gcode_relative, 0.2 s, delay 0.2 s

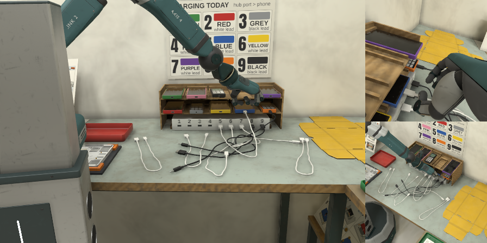R 236 -631 922, 44 -16 -88, -33 -94 0, 11, tips 18 29 106, 18 65 107, 7 44 74. Base. Camera -742 -263 1178, 95 -14 -29, -15 -99 -3

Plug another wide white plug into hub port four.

G91 G1 X0.0 Y-0.1 Z23.0 A0.0 B0.0 C0.0 S10.9
